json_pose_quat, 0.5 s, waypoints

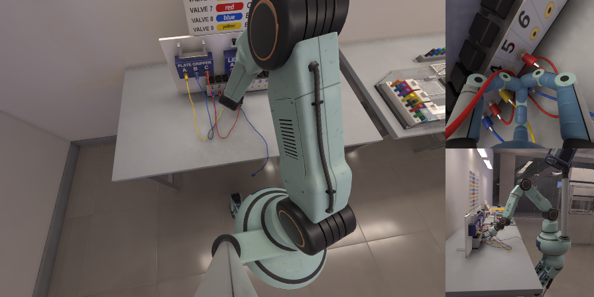R 574 52 44, 70 -23 -68, -70 -6 -71, 0, tips 0 -4 129, 9 4 132, -5 6 129. Base. Head -9 68. Camera 24 200 661, 37 -6 -93, -16 -99 0
{"arm": {"position": [0.574, 0.052, 0.044], "rotation": [0.189, -0.636, 0.659, -0.355], "gripper": 0.000, "thumb": [0.000, -0.004, 0.129], "index": [0.009, 0.004, 0.132], "middle": [-0.005, 0.006, 0.129]}, "base": [0.000, 0.000, 0.000], "head": [-0.160, 1.189]}

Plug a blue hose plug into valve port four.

{"arm": {"position": [0.582, 0.052, 0.040], "rotation": [0.187, -0.636, 0.660, -0.355], "thumb": [0.000, 0.000, 0.126], "index": [-0.004, -0.002, 0.123], "middle": [0.004, -0.002, 0.123]}, "base": [0.000, 0.000, 0.001], "head": [-0.148, 1.184]}
